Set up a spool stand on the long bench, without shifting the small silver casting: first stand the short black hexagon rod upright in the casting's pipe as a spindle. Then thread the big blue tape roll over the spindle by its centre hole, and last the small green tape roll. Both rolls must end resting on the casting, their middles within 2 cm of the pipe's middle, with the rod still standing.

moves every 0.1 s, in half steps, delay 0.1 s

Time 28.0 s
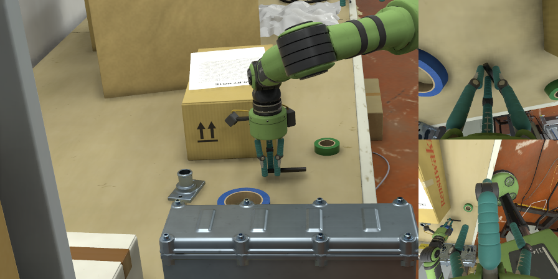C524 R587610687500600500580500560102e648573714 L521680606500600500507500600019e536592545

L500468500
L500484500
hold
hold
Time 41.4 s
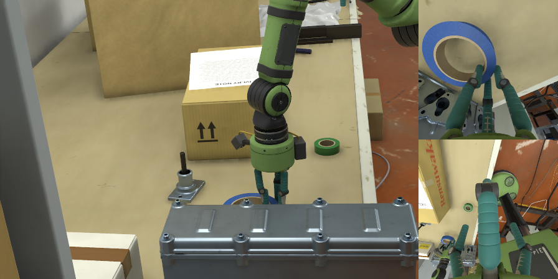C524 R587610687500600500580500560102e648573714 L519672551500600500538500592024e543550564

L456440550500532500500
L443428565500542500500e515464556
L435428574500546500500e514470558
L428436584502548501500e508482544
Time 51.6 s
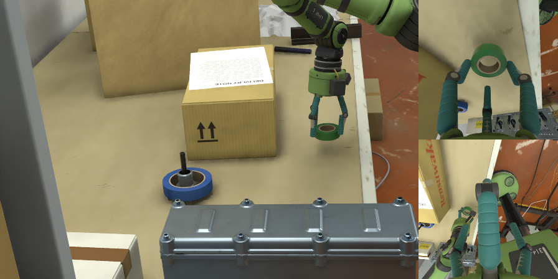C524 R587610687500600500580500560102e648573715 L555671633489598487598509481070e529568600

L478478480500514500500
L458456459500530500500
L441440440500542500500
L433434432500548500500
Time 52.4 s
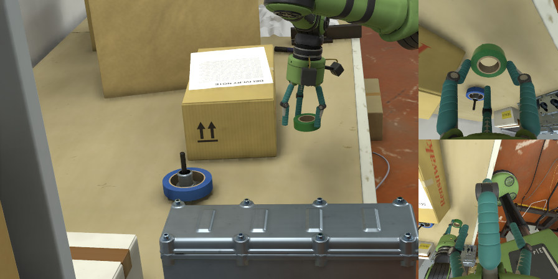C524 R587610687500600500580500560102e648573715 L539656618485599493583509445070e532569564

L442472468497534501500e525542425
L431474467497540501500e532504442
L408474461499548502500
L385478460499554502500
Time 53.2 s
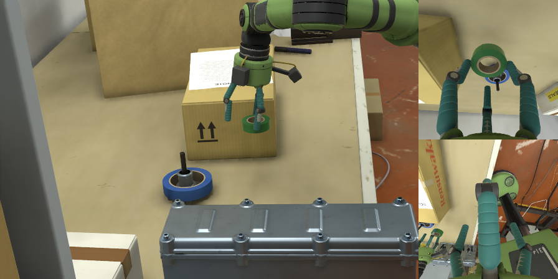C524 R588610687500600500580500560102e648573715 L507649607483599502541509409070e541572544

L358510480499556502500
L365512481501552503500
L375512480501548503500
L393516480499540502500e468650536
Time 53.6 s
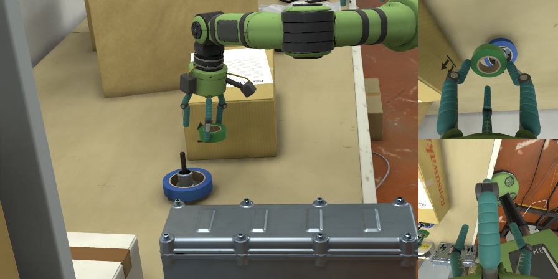C524 R587610687500600500580500560102e648573715 L483651604485599507510509401070e537583546

L418516482500530500500e474638545
L445514492500522500500e482594544
L472508498e491546528
L490502500e497518512
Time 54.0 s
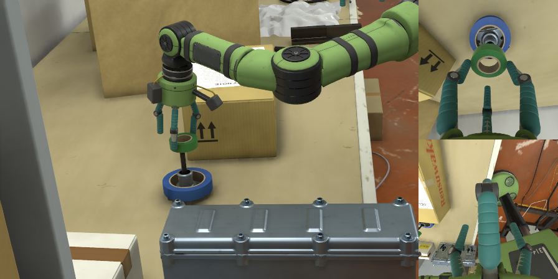C524 R587610687500600500580500560102e648573714 L469653601487599511492510401070e532605552

Le498502503
hold
hold
hold
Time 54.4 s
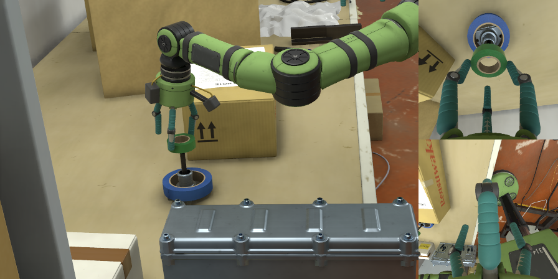C524 R587610687500600500580500560102e648573714 L468653601486598510491509401070e532607554

L500508500
L500518500502500504500
L500536500506500509500
L501548498508500513500
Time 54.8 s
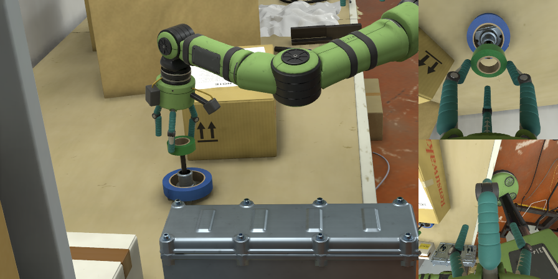C524 R587610687500600500580500560102e648573714 L468655601485598511491510401070e532607553

L504556498510500514500
L507554500510500514500
L507542500509500511500
L506530499507500507500
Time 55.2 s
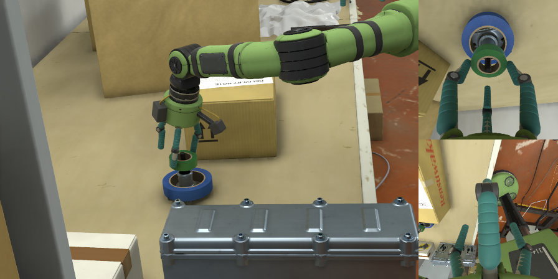C524 R587610687500600500580500560102e648573714 L469664601477596516490514401070e534595548

L503520499
L501514498503500502500
L500508500
L497504501
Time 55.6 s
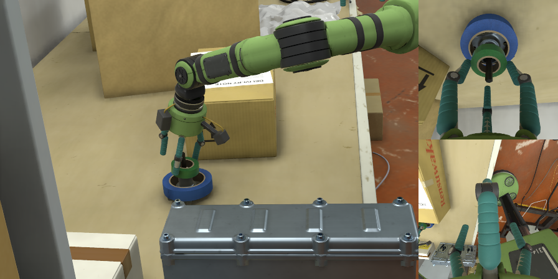C524 R587610687500600500580500560102e648573714 L470668601475595518490516402070e534590548

L498500503498500499500
L498502503497500498500
L495504504495500494500
L496506502494500491500
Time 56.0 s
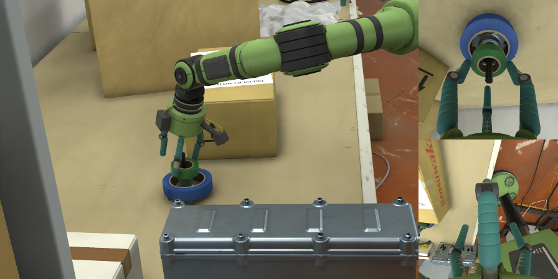C524 R587610687500600500580500560102e648573714 L469668601475595518490515402070e534592548

L496508499493500488500
L496508499491500489500e496590524
L497510501491500489500e493576532
L499510502492500490500e494556530
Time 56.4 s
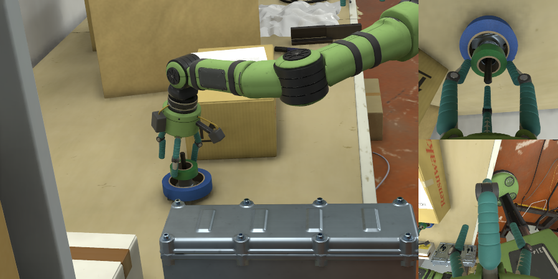C524 R587610687500600500580500560102e648573714 L468669601482597514490512401070e534606550

L501508503
hold
L502502501498500499500
hold
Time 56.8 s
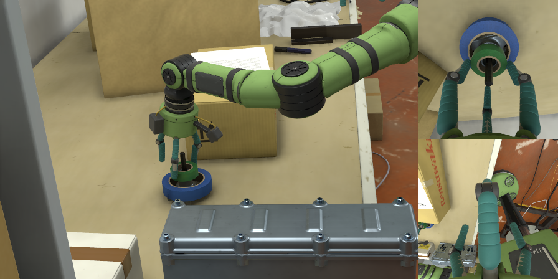C524 R587610687500600500580500560102e648573714 L468671602485598511491510401070e533613553

hold
hold
L500504500
L500508500
L500518500
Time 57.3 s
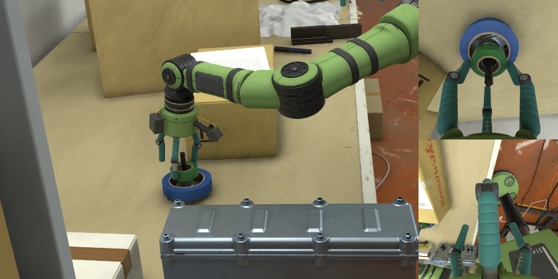C524 R587610687500600500580500560102e648573714 L468671602486598511491509401070e533613554

L500524500
L500524500
L500518500
hold
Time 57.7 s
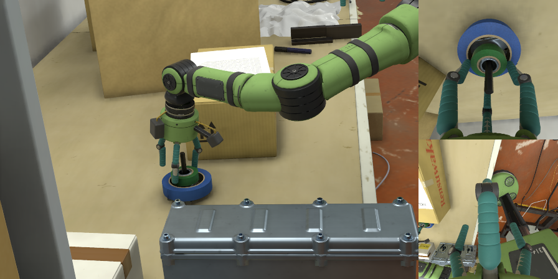C524 R587610687500600500580500560102e648573714 L468674602486598511491509401070e533615554

L500504500
hold
hold
L500500500500500500514
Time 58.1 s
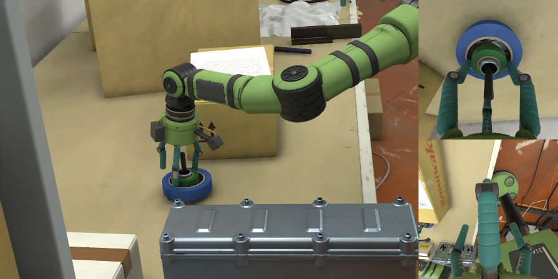C524 R587610687500600500580500560102e648573714 L468675602486598511491509401070e533615554

hold
hold
hold
L500492500
L500480500
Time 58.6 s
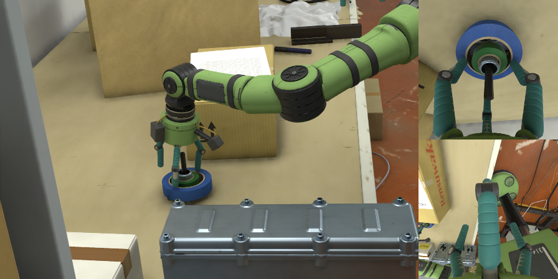C524 R587610687500600500580500560102e648573714 L468675602486598511491509401084e533615554

L500456500
L500428500
L508412498
L525410495
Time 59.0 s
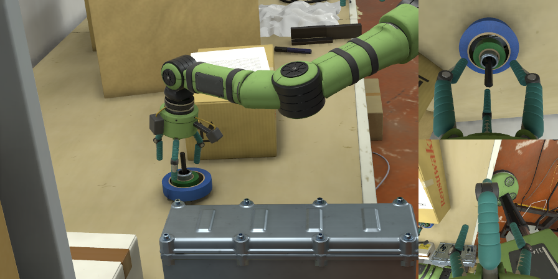C524 R587610687500600500580500560102e648573714 L468669602485598511491509401084e533613554

L539418495
L556432497e518336466
L567448498e529326476
L575460493
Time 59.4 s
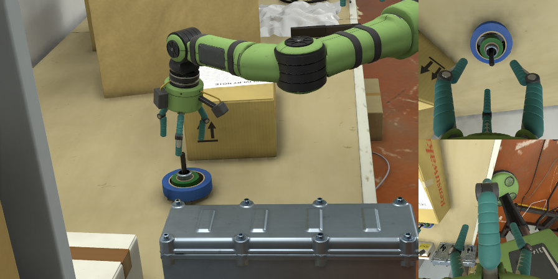C524 R587610687500600500580500560102e648573714 L473655601485598511490509401084e534596548

L584462490
L597456486
L597458486
L581466488
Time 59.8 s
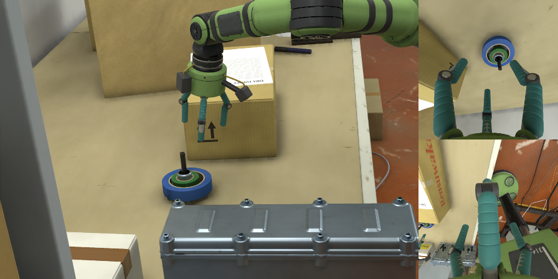C524 R587610687500600500580500560102e648573714 L487648600485598510490509401084e541572544

L553478493
hold
L507498500
hold
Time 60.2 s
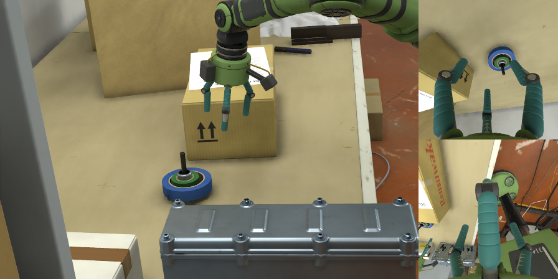C524 R588609687500600500580500560102e648573714 L498643599485598511491509401084e548564541

hold
hold
hold
hold
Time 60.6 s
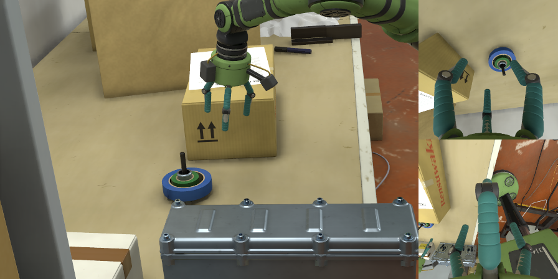C524 R587610687500600500580500560102e648573714 L498643599486598511491509401084e548564541

hold
hold
hold
hold
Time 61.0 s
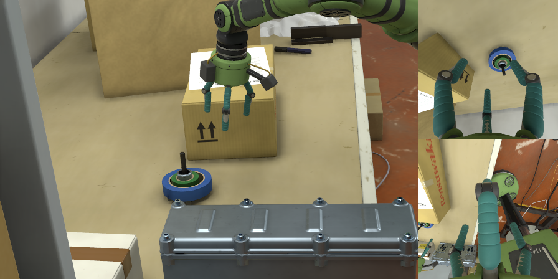C524 R587610687500600500580500560102e648573714 L498643599486598511491509401084e548564541

hold
hold
hold
hold
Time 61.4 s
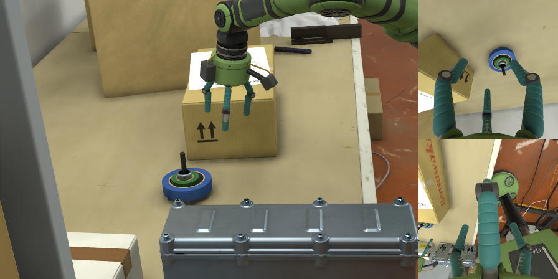C524 R587610687500600500580500560102e648573714 L498643599486598511491509401084e548564541

hold
hold
hold
hold
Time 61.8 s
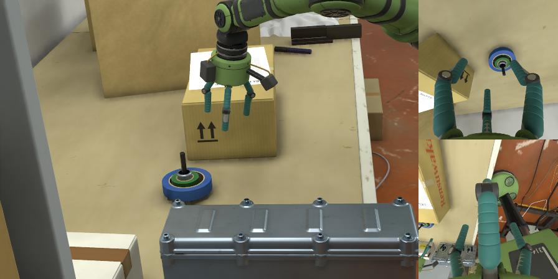C524 R587610687500600500580500560102e648573714 L498643599486598511491509401084e548564541

done
